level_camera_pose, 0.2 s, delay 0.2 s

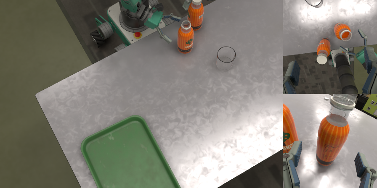R 43 1604 984, 84 42 -33, -37 0 -93, 101. L 139 1404 998, 0 100 0, -83 0 -55, 116. Camera 2465, -6 92 39, 100 6 0
R511901496584542467463500407101 L535851500500600500417500445116

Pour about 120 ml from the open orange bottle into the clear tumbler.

R518904493
